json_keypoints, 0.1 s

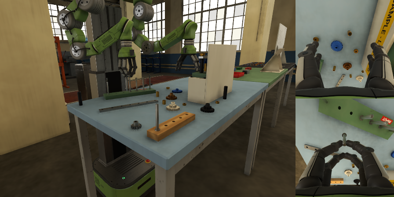R 248 -108 1004, 1 -1 -100, 0 100 -1, 4, tips 19 -10 147, 18 10 147, -18 6 145, -18 -5 146. L 406 260 1009, 0 0 -100, 100 0 0, 126, tips 18 74 147, 18 -74 147, -18 -74 147, -18 74 147. Base. Camera 965 -683 1118, -68 68 -27, 72 70 -3
{"right": {"points": [246.3, -106.6, 1123.7, 247.7, -119.4, 1003.8, 247.7, -95.7, 1003.6], "thumb": [18.8, -10.2, 146.7], "index": [18.4, 9.5, 147.3], "middle": [-18.4, 5.6, 145.3], "ring": [-18.4, -5.0, 145.5]}, "left": {"points": [406.1, 260.8, 1128.9, 478.9, 260.3, 1008.8, 332.8, 260.5, 1009.0], "thumb": [18.4, 74.0, 146.6], "index": [18.4, -74.1, 146.5], "middle": [-18.4, -74.1, 146.5], "ring": [-18.4, 74.1, 146.5]}, "base": [0.0, 0.0, 0.000]}

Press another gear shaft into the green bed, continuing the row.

{"right": {"points": [206.3, -91.2, 1116.2, 206.2, -101.6, 996.3, 206.2, -81.6, 996.2], "thumb": [18.8, 3.8, 140.4], "index": [18.4, -12.7, 136.5], "middle": [-18.4, -11.1, 136.2], "ring": [-18.4, 12.1, 136.3]}, "left": {"points": [406.1, 260.6, 1129.0, 478.9, 260.1, 1008.8, 332.8, 260.4, 1009.1]}}
